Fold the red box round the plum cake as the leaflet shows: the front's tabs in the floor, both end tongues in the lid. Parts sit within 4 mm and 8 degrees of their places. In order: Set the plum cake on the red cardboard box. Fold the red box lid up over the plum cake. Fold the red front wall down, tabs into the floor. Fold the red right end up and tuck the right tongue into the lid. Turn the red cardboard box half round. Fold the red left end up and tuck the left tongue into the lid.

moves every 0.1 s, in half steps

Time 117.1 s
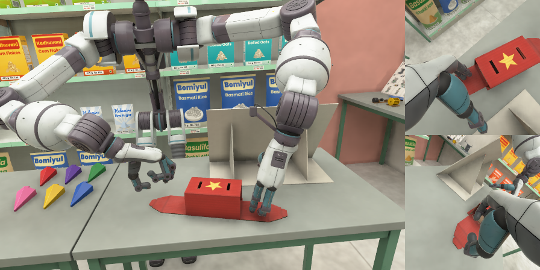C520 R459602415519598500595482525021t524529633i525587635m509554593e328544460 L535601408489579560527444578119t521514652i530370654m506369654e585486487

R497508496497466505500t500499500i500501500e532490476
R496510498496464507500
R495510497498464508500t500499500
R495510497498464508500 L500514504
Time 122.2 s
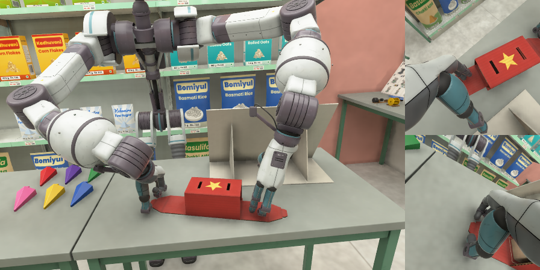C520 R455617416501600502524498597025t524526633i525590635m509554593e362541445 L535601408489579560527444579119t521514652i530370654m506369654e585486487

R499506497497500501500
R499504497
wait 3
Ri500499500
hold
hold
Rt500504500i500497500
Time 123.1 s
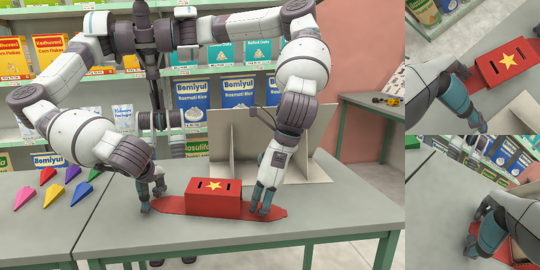C520 R455617416501600501524498597025t524526634i525590635m509554593e362541445 L535601408489579560527444579119t521514652i530370654m506369654e585486487

Rt500505499i501495500
hold
Rt500503500i501495501
R501504498i500496500
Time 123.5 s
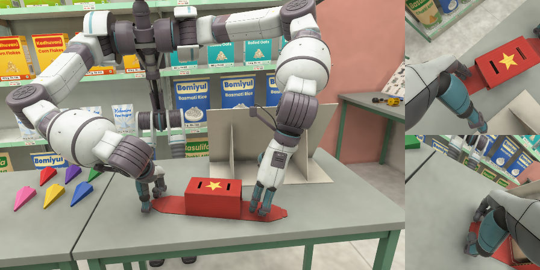C520 R455617416501600502524498597018t524531633i526584635m509554593e362541445 L535601408489579560527444579119t521514652i530370654m506370654e585486487

Rt500498500i500496500
Rt500497500i500495500 Lm501490500
Rt500499500i500500501
Rt500504499i500498499m500500499
Rt500507498i501496498m500499496
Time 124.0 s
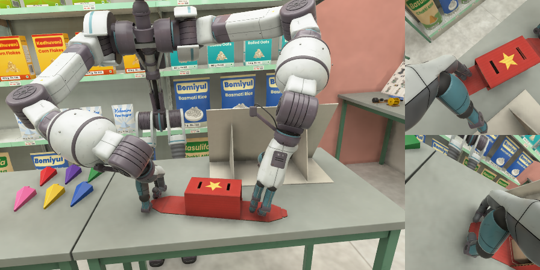C520 R455617416501600501524498597017t524530633i526581635m509554592e362541445 L535601408489579560527444579119t521514652i530370654m506370655e585486487

Rt500509497i501493497 Lm500490498
R501502498t500507497m500500496
Rt500508497i501491497m500500496
R501500498m500500496
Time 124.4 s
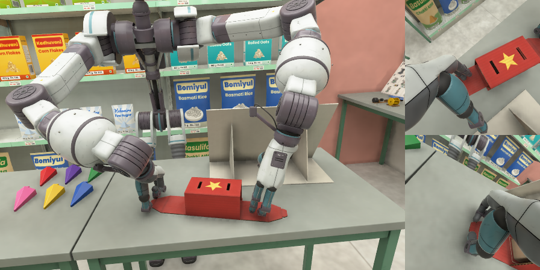C520 R454617416501600501524498597016t524532634i526582635m509554587e362541445 L535601408489579560527444579119t521514652i530370654m506370655e585486487

R501496498502500501500m500500496
R501492498
R503488499m500500496
R503486499501500503500 Lm500489498
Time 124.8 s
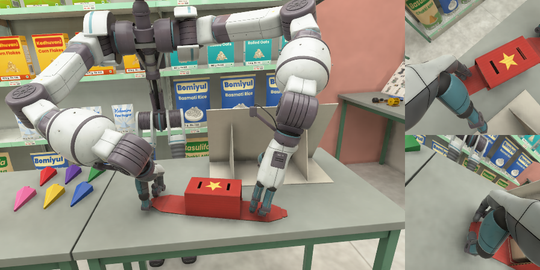C520 R455616416500600502524498597015t524532634i526582635m509554583e362540445 L535601408489579560527444579119t521514652i530370654m506370655e585486487

R504484500
R505484498501500503500m500501498
R504484496
R504482496501500503500
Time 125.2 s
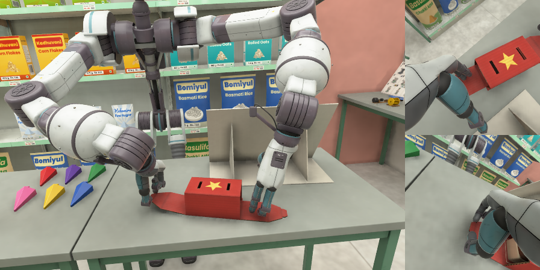C520 R455612416498600502524498597016t525532634i526582636m509555580e363538444 L535601408489579560527444579119t521514652i530370654m506370654e585486487

R507482495m500501499
R509482496501500503500
R511482496501502503500
R513480497501502503500
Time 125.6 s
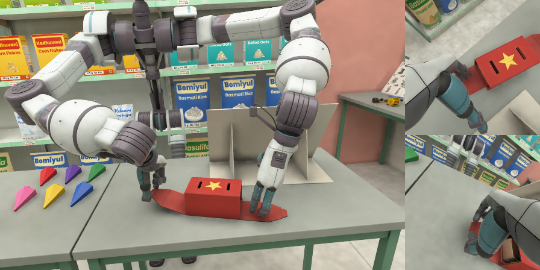C520 R456607416496600503524498597016t525532634i526582636m509556579e364537443 L535601408489579560527444579119t521514652i530370654m506369654e585486487

R514480498501500503500
R515480497501500503500e515484492
R513482496501500503500
R513486496
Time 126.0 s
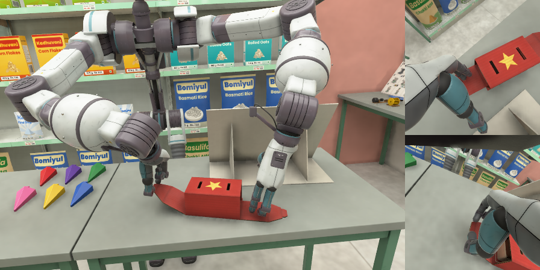C520 R459603415494600503524499597016t525532634i526582636m509556579e367534441 L535601408489579560527444578119t521514652i530370654m506369654e585486487

R510492494 L500516504m501490499
R507496495502500501500
hold
hold
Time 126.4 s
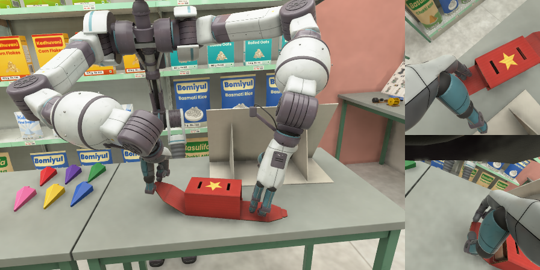C520 R459601415493600504524498597016t525532634i526582636m509556579e368533441 L535601408489579560527444579119t521514652i530370654m506370654e585486487

R506498496499500502500
R509494496500500504500 Lm500489499
R512490495502500505500
R514488494503500508500
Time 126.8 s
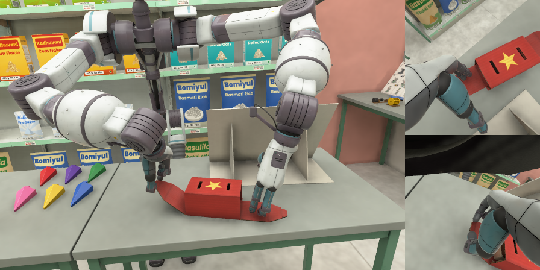C520 R461600415491600504524499597016t525532634i526582636m509556579e370532440 L535601408489579560527444579119t521514652i530370654m506370654e585486487

R519486494503502508500
R521486495502502510500
R521486495502500510500
R522488493502500510500
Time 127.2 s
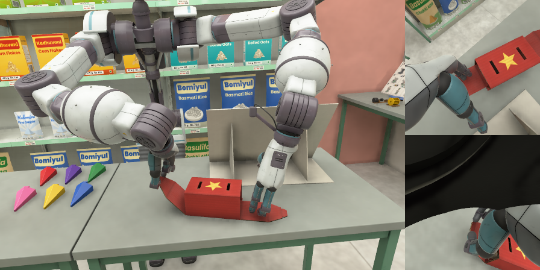C520 R464596414484599505524499597016t525532634i526582636m509556579e377530439 L535601408489579560527444579119t521514652i530370654m506370654e585486487

R523488494502500510500
R522490493502500510500 Lm500488499
R523492494502500510500
R523494494503500513500e545484496
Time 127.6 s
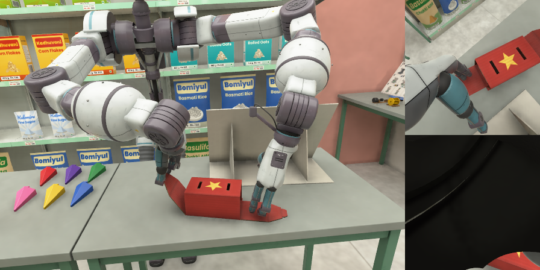C520 R468593413477597507525499597016t525532634i526582635m509556579e386527438 L535601408489579560527444579119t521514652i530370654m506370655e585486487

R523496494502500510500
R521498495502500510500
R518498496e532488498
R515498497500498504500
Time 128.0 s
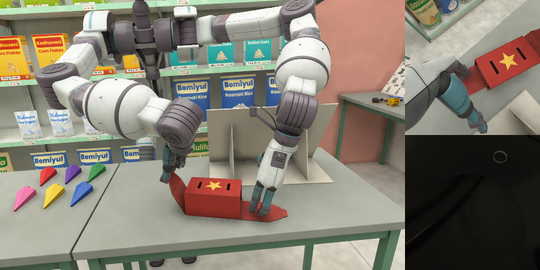C520 R471591413470595509525499597016t526532634i526582635m509556579e394524437 L535601408489579560527444579119t521514652i530370654m506370655e585486487

R509502496500498504500e516480495
R505504498501500503500
hold
R504504497
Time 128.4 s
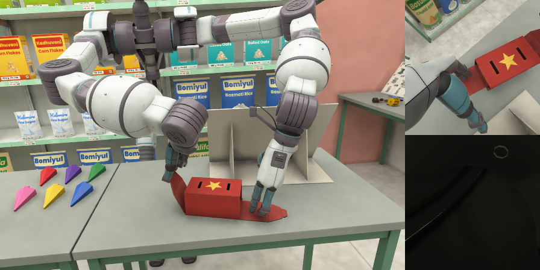C520 R472591413468594509525499597016t526532634i526582635m509556579e396522437 L535601408489579560527445579119t521514652i530370654m506370655e585486487

Lm500487498
hold
Rt498507497
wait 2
R498506499
R494508499499500497500e487496498
R488510501498500495500 Lm500487497
